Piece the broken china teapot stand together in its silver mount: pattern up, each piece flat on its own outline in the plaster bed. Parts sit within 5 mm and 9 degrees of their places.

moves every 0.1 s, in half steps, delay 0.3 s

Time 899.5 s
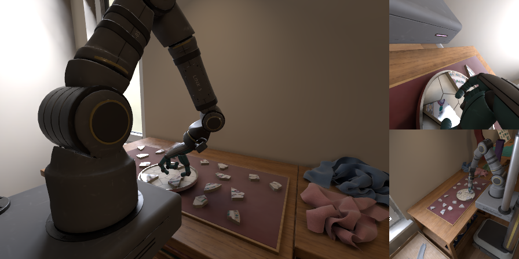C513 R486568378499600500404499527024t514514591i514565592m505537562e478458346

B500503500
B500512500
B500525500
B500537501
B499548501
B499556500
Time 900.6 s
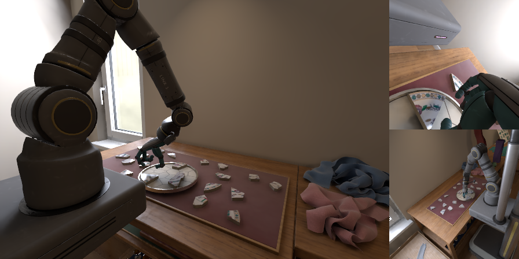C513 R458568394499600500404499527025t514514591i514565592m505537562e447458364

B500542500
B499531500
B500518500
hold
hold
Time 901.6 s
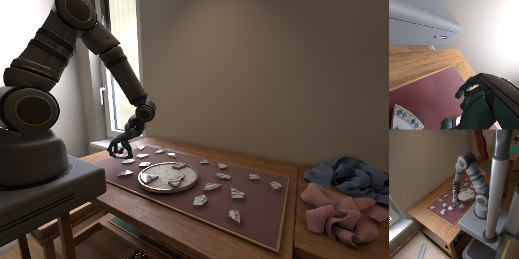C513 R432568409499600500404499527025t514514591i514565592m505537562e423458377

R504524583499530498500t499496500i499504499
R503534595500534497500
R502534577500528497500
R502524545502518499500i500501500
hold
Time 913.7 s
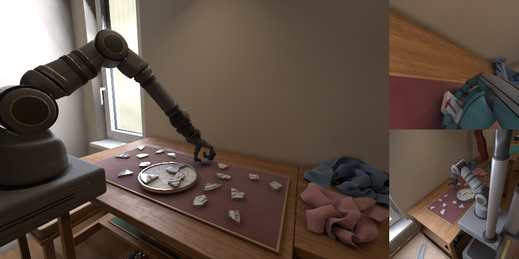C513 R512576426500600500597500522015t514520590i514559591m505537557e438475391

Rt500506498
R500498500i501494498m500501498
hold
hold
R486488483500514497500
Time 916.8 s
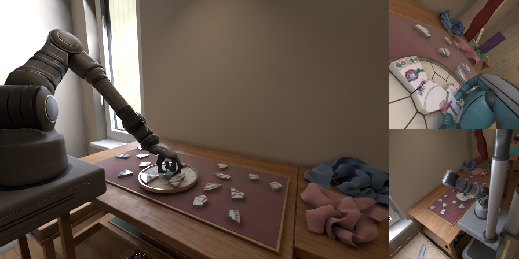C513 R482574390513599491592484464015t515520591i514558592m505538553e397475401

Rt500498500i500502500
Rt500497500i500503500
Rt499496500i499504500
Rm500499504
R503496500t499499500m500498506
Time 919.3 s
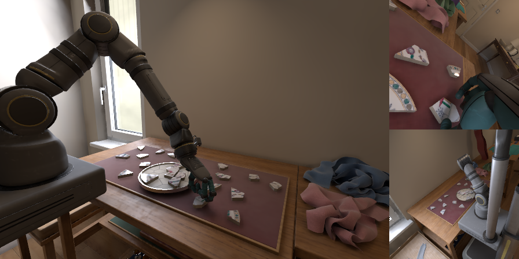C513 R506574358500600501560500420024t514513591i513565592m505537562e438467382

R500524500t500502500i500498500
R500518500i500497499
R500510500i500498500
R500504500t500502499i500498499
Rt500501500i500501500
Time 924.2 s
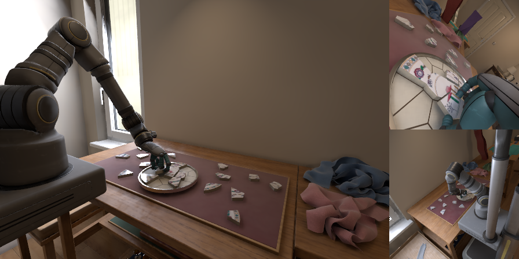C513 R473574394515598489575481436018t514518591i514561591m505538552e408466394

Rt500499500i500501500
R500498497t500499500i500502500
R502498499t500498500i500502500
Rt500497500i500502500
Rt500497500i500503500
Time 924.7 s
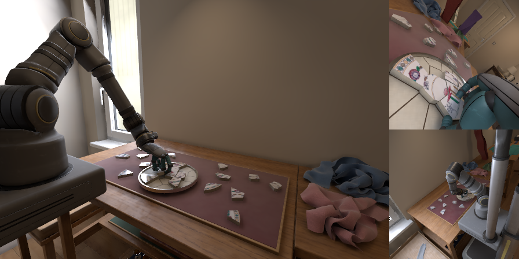C513 R475574393515598489575481436020t514517591i514562591m505538552e409467395

Ri500502500m500499502
R500496500t499499500m500500505
R500482500m500500506
R506466501501498502500t499499500m500500505
R536466509505488507500m500500504
R570476520510476515500i499501500m500499504
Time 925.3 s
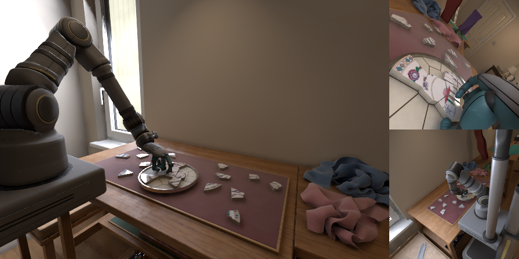C513 R475574393515598489575481436024t514514591i514565591m505537555e409466394

R594488520516460526500
R597492510517446535500
R571494487516440537500
R540496467515440539500
R508498455511448534500
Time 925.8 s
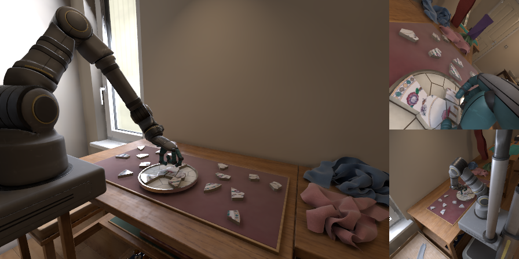C513 R484569396508600496583491446025t513513591i513566591m505536562e415462388

R491500455508458526500
R485516469505474514500
R490534485502488506500
R496536498
R498526501
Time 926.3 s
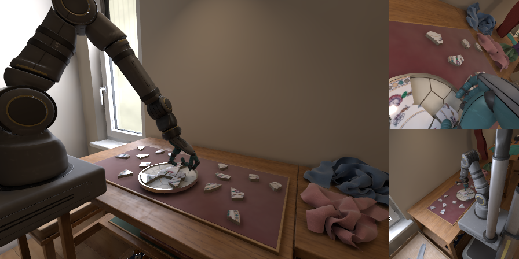C513 R491569389479598503597521486025t513513591i513566591m505536562e429456369

R495512503
R490504502
R491500501
hold
R498496501
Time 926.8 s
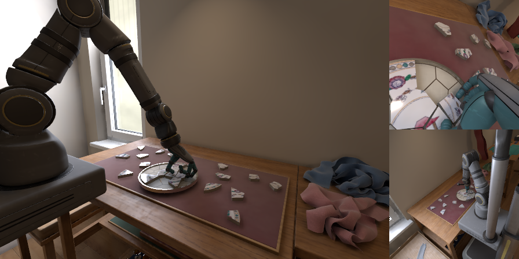C513 R489574388478597502597522489025t513513591i513566591m505536562e431458372

R500490500
R502474499
R502462499
R502466499
hold
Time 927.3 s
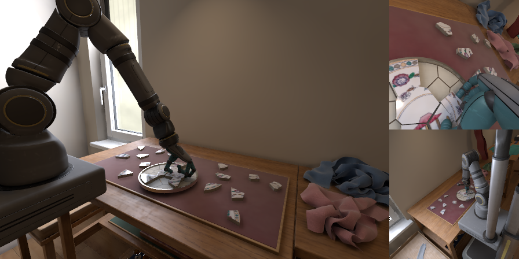C513 R488573388478597502597522489025t513513591i513566591m505536562e430457371

R501494502
hold
hold
R526496502499502498500t500501500i500498500
R552494505499504496500t500502499
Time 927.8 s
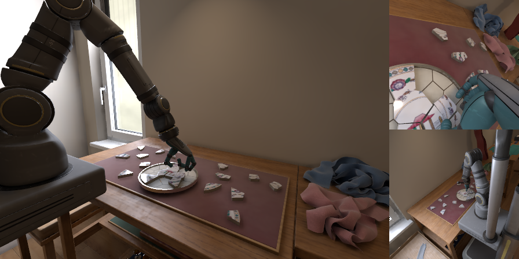C513 R488568388478597502597522489025t513513591i513566591m505536562e428455367

R588496507500506493500t500501500i500499500
R613498509499506488500t500502499i500498499
R629502507498508487500t501500500i500500499
R632504508498508487500i500501500
R633508509498508487500i500501501
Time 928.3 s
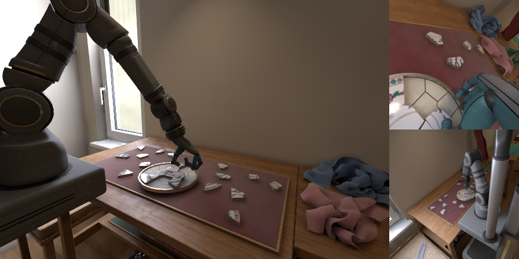C513 R496567389480598502597520487023t513514590i513564591m505536562e432457368

R633512512499508484500
R633514512499508484500t499500500e573576507
R633516512499508484500e573584500
R622516510498508487500
R607518510498508487500
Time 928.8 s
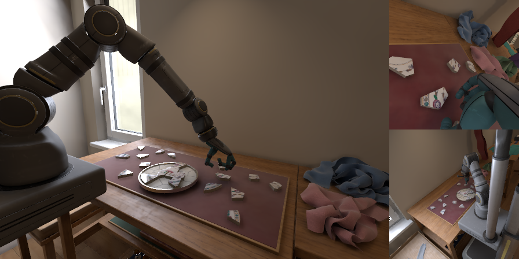C513 R528569391490599502598510480023t514514590i513565592m505536562e451472372

R580516510
R555514508499502491500
R529508504
hold
hold
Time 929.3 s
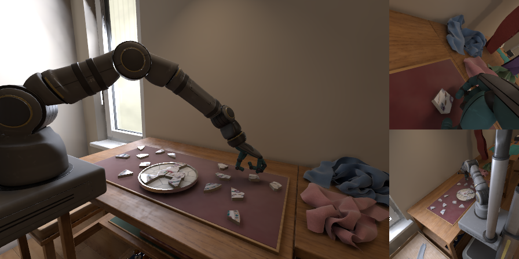C513 R552573393498600500597502475023t513514590i513565592m505536562e462490372

hold
hold
R498504501
R495508503
R494514502
R494518502
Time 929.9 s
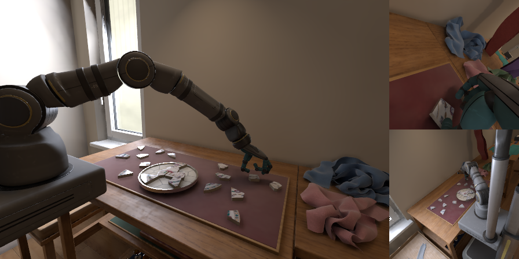C513 R555574393500600500597500475023t513514590i513565592m505536562e463492372

R497520502
R500520503t501502500i500498500
R501514502t500502500i500497499
R500510500i500498500
R499506498t500501500i500498500
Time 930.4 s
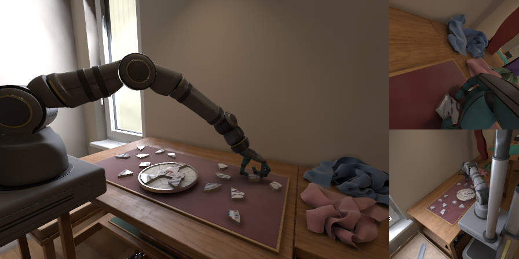C513 R554578393500600500597500475023t513514590i513565592m505536562e463493373

Rt500503499i500496499m500500498
Rt500499500i500499500m500501500
Rt501501500m500500501
Ri500499500m500500501
Rt501504500i501496499m500500498
Rt500505499i501494498m500500497
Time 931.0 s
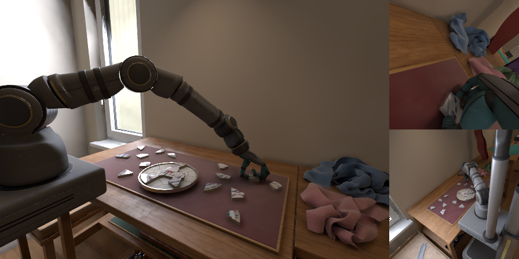C513 R554579393500600500597500475019t513517590i514561591m505537561e463494373

Ri501495499
R500494500m500500497
R500486500
R501478502m500500497
R501472502i500495498
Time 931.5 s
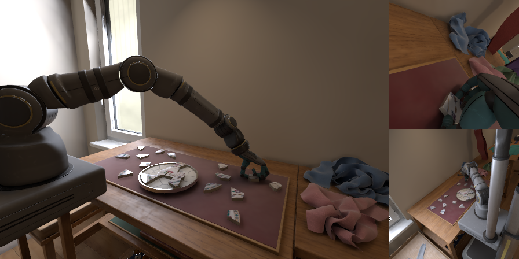C513 R554579393500600500597500475017t514518590i514560591m505537560e463494373

R501470502t500505499m500500497
R500474500
R500484500m500500498
Rm500501498
R500496500i501494498
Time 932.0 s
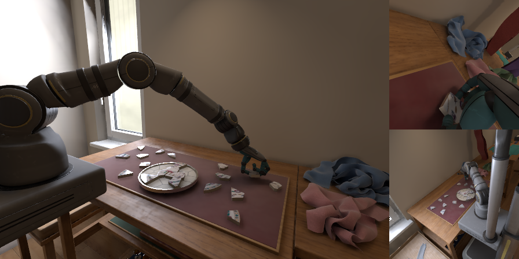C513 R554575393500600500597500475017t514518591i514560591m505537556e463492372

hold
hold
R502440499t501506498
R502390499e479448488
R500394500
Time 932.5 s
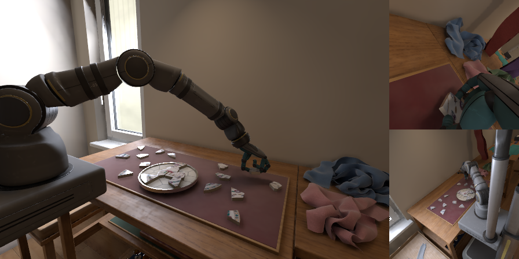C513 R554573393500600500597500475017t514518591i514560591m505538553e462490372

R498444501t500506498
hold
hold
hold
R470500492496488498500
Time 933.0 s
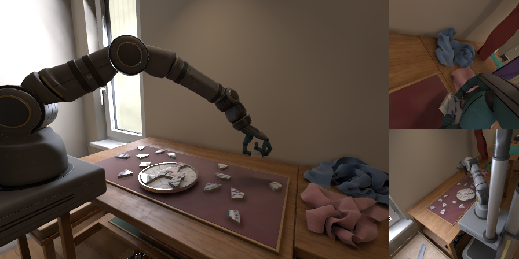C513 R554557393500600500597500475017t514519590i514560591m505538553e459483370

R439502482493472493500
R404504474491450487500
R388510473491434484500
R383516479497422485500
R389520487502418489500
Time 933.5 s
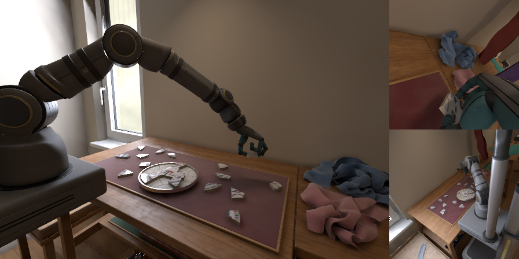C513 R548558391503600497599496485017t514519590i514560591m505538553e456478369

R400522499504414495500
R410524507504414499500
R417528514503414505500
R419528520498414511500
R418528526491416519500
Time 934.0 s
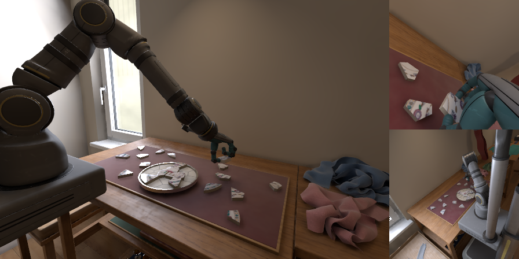C513 R525561389515599502589486544017t514519590i514560591m505538553e440464373

R416526530482420523500
R417518528473432524500
R422510525466444521500
R436514520467458516500
R453522513474472511500
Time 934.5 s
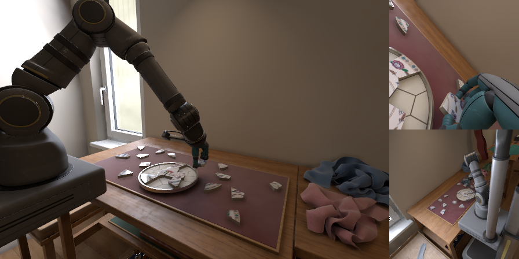C513 R505567394502600502546497589017t514519590i514560591m505538553e441464371

R474520508483484507500
R489510505492494503500
R498502501
hold
hold
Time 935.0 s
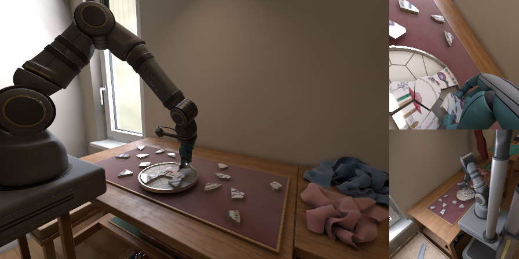C513 R493570397493598482521519596017t514519590i514560591m505538553e438464376

R500514500501502504500
R500526500501502509500
R498526497
R495514493
R494504495
R497500495t500504499i501495499
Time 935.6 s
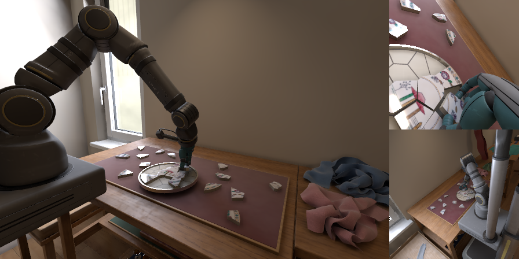C513 R493573397490598482522520596017t514519590i514560591m505538553e440466377

Rt500501500i500498500
R499498498t500499500i500501500
Rt500498500
R500498500t500498500i500502499
Rt500497500i500502500
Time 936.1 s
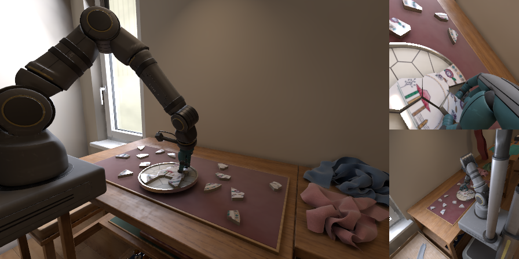C513 R492574395489598482521520596017t514519590i514560592m505538553e441466377

Rt499497500i499503500
Rm500499503
R500496500m500500505
R500480500i500501500m500500505
R503462498500504500500t500498500i500502500m500500505
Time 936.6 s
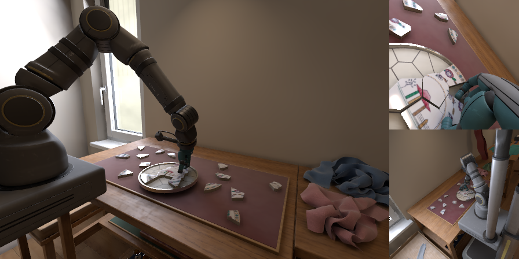C513 R492574395489598482521520596023t513515590i513564592m505537554e441466377

R518464487503520500500m500499504
R534478476507538503500t500499500i500501500m500499504
R556494461509562503500
R573504451512580504500
R580506444514592502500e525514494
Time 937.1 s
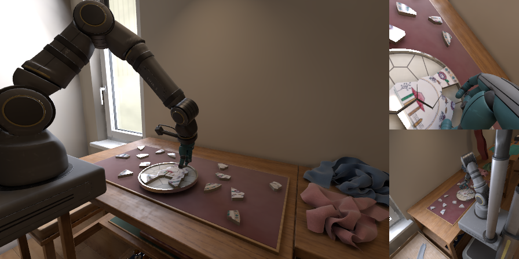C513 R493569394488598484528519594026t513513590i513566592m505537561e438464375

R584506442514594500500
R582506440515596497500
R582508440515596494500
R581510438514596492500
R580510439512594489500
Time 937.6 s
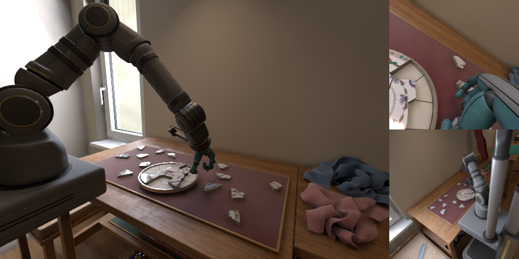C513 R509570384482598504578512561025t513513591i513566592m505536562e443466373

R573510444509588489500
R566512451508578490500
R550512463504560492500
R536512475503542493500
R519508489501524494500
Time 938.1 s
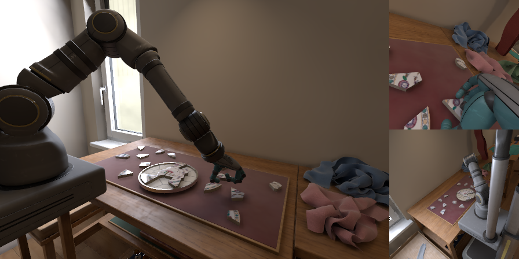C513 R527572371498598522600504495025t513513591i513566592m505536563e448470372

R509504496
hold
hold
hold
hold
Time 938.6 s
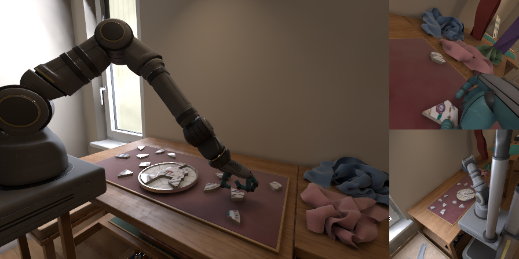C513 R534574366507597523596500471025t513513591i513566592m505536563e451474375

hold
R500512503
R501524504500502500500
R501528504
R501524502t500502500i500498500
R500516500m500500499
R500510500m500501500
Rt500501500i500498500
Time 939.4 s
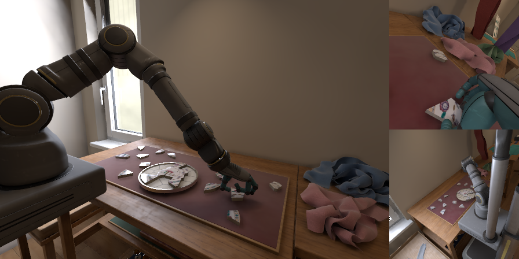C513 R534577367507597523595500470025t513513591i513566592m505536563e451477378

Ri500499500
Ri500498500
Rt500501500i500498500
Rt501504500i501495500
R500500500i501495500
Rt501500500i500499500
Rt500502499i500498498m500499499
